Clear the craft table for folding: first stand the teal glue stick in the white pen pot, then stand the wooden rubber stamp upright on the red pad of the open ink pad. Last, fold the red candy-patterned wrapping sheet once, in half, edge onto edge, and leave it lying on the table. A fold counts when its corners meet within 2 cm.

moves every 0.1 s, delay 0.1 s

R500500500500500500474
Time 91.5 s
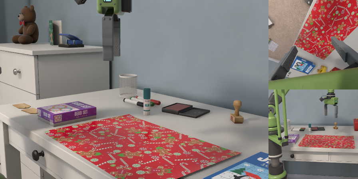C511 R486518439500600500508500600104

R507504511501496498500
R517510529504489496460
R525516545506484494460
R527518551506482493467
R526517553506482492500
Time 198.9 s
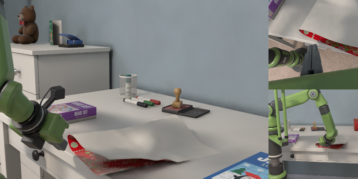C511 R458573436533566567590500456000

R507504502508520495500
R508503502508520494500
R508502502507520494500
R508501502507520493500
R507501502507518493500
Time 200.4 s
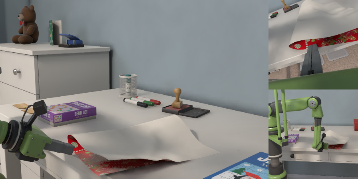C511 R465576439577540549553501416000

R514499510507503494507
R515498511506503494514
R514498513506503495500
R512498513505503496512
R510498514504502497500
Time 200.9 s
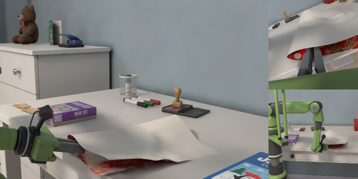C511 R472575444583528549549506413012

R508499513502501498515
R506500511501500498500
R503501507
R502501504
R500502501
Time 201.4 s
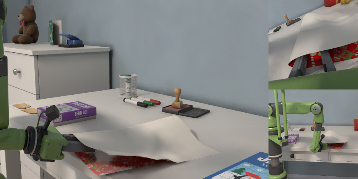C511 R475575449584524548548507413032

R500502500
R500502500
R500502500
hold
hold
R500502500501500501500
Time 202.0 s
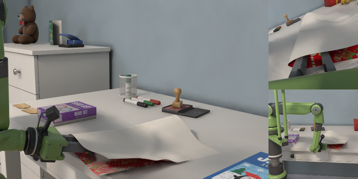C511 R475575449584524548548507413032

R500503500502500502500
hold
hold
hold
R498503501500500501514
R497503502500500501520
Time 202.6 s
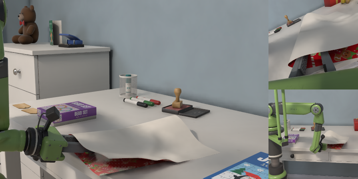C511 R475575449584523549548508413032

R496503503499500501500
R496503504499500501524
R497503503
R497504503500501502510
R496504504500501502500
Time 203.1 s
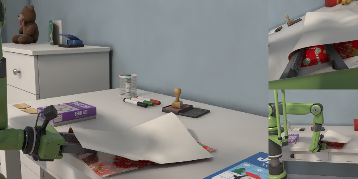C511 R473575450584523549549507413058

R496504504500500502506
R496504504500500502500
R496504504500500502500
R496504504
R496503504
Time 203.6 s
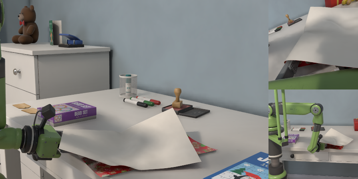C511 R472575451585523548548505412070

hold
R498503503
hold
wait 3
R500503500501499502490
R502503499501499502490
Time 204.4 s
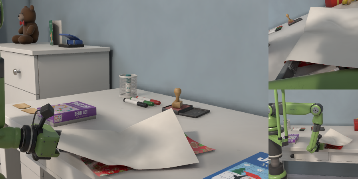C511 R471575452585523548548505412070

R503504498501500502490
R504504498501500502490
R504504497501500502490
R504503498502499502490
R504503498501500502490
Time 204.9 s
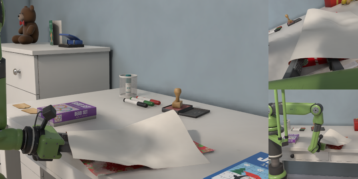C511 R473575450585523548548506412047

R504503498501500502490
R503503498501500502500
R503503498501499502497
R502503498501500502490
R501503499500500501504
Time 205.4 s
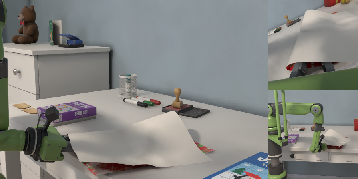C511 R475575449584523549548508413027

R500502501500500501510
hold
hold
R500503500
hold
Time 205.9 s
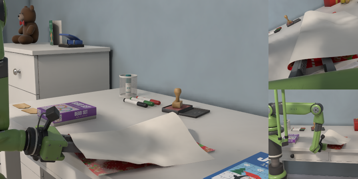C511 R475575449584523549548508413032

hold
hold
hold
hold
hold
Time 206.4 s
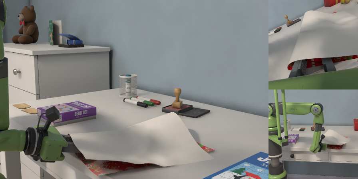C511 R475575449584523549548508413032

hold
R492501492495499503490
R484500483490497505490
R476499477487495508490
R472499476487493511483
R470498477488493514500
R472494478489494516494
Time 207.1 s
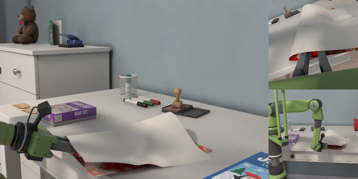C511 R467575442579537549553501415023

R480484485489496516500
R490474490489498516505
R500467495489501516500
R507466497489502516504
R517471500489503516500
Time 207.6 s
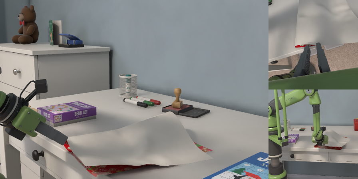C511 R459567435563564544557500418019

R525477502490502517504
R532485503490503517500
R535491504490503516503
R536496504491503515500
R535497504492503513500
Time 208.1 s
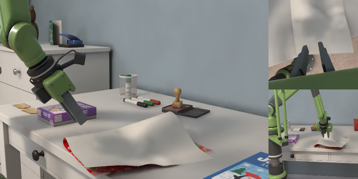C511 R470557436544585529553501415030

R533498502493503512500
R531500503493503511505
R532503503493503512500
R533506504492503513500
R535514503491502515500
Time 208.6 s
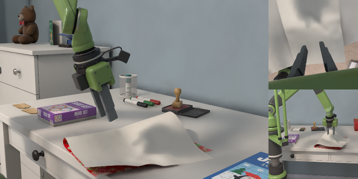C511 R486556437527595516550501414035

R535522502491502515500
R533530500491502515500
R529532499492501513504
R519524499494500509500
hold
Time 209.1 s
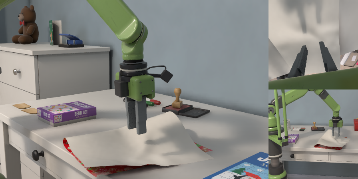C511 R502567438503600503548501412035

R502501500499500500497
R500499500
hold
hold
hold
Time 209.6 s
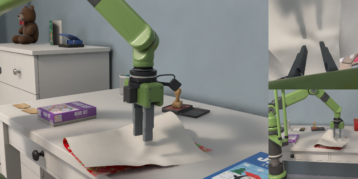C511 R504569438500600500548500412036

hold
R498513500
R496525500
R496530500
R498524500
R500515500
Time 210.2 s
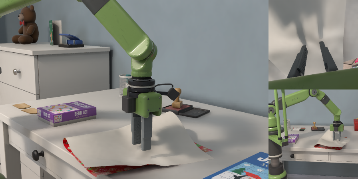C511 R503576438500600500548500412036

R500510501500499500500
R502505504500492500500
R503503507500485500500
R504502511500479500500
R503502513500478500500
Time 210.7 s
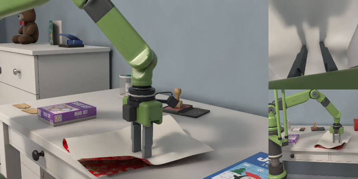C511 R503580439500600500555500417036

R502502514500477500500
R502502513500477500500
R502502514500477500500
R501502515500478500500
R500502515500478500500
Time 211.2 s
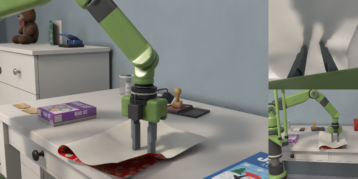C511 R505580445500600500581499442036

R500502515500477501500
R500502515500477501500
R500502515500477500500
R498502514500478500500
R498502515500477500500
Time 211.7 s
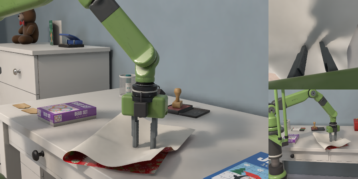C511 R505580451500600500596500474036

R498502515500477500500
R497502515501478500500
R497502514501478500500
R497502514500478500500
R497502514500477500500
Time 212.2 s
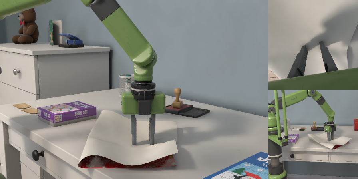C511 R505580457500600500600500509036

R496502513500479500500
R497502509500485500500
hold
hold
hold
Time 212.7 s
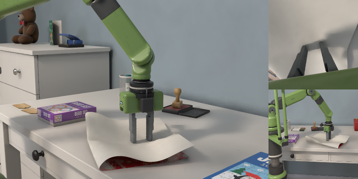C511 R504580462500600500593500536036

R497502505500492500500
R495503509500484500500
R494502513500479500500
R494502513500478500500
R493502514501477501500
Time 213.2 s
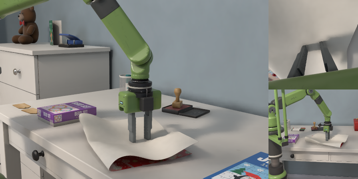C511 R503580464501600500586500550036

R492502513501477501500
R492502512500478500500
R491502512500478500500
R491502512500477500500
R491502512500477500500
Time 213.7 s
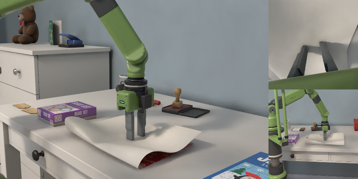C511 R500580470500600500563500577036

R490503512500477500500
R490503512500478501500
R489503511501478501500
R488502510501478501500
R487502510500477500500
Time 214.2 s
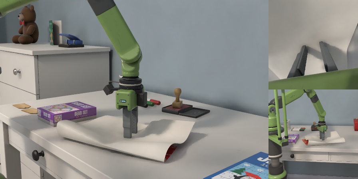C511 R496580475500600500532500595036

R487502511500477500500
R487502511500478500500
R487502510500478501500
R487502510500477501500
R487502510500477501500
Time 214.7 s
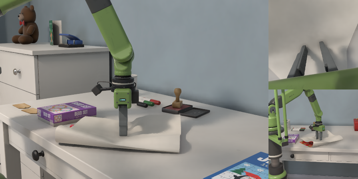C511 R491580480501600500497500600036

R487502510500477500500
R486502509500478500500
R485502509500478501500
R485502509500477501500
R486502510500477500500
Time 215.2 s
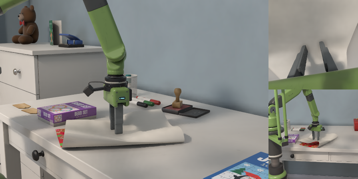C511 R485580484500600500461500592036

R486502509500478500500
R490502506500486500500
R495502503500493501500
hold
hold
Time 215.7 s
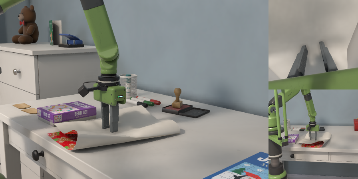C511 R480580487500600500438500579036

hold
hold
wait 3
R499486503
R500472506499500499505
R501465513496501496500
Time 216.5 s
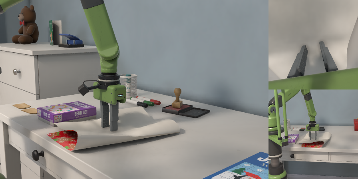C511 R480578488500600500438500578036

R500471518492501494500
R499480522490502493500
R500486522489503493500
R500490523489503492500
R500491525488503491500
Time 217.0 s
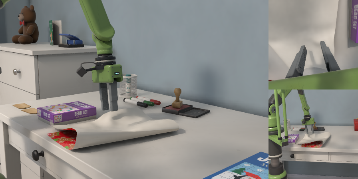C511 R480567496509599486441517579041

R500494526487504491500
R500496526486504490505
R500500524486504489500
R500504523486504489503
R500510521485505490500
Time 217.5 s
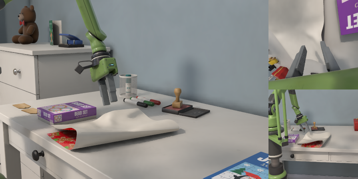C511 R480564508523591464450542575044

R500513518486505491500
R500511511491503494500
R500505505496501497500
hold
hold
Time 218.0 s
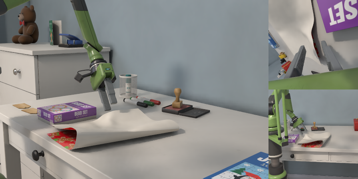C511 R480568514530581449459559570044

hold
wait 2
R500506493500500500496
R501511487500500500490
R502513483
R504511483500500500494
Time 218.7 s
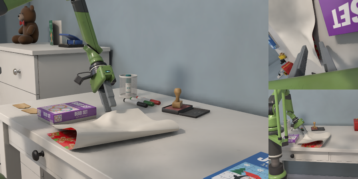C511 R480571511530581449459559569034

R505508486
R504505490500500500488
R502505496
R499506500500500500480
R498506503
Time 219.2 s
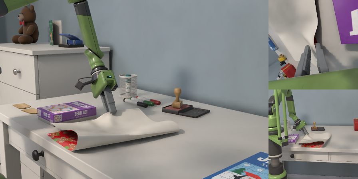C511 R482574506530581449458559569014

R498505505
R499503504
R499502503
R499501501
R499499500
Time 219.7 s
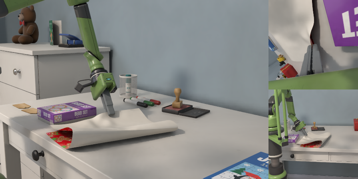C511 R481576508530581449459559570002

R501487497500499500500
R503474495
R505465492501499500500
R506463489501499500500
R508462484501498501500
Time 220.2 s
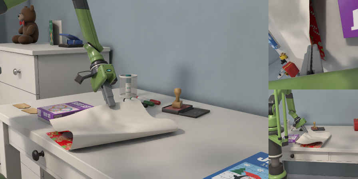C511 R482567506531581451458558570002

R510462481502498502500
R512462478503498503500
R513463478504498503500
R514465476505498503500
R516467474506498504500
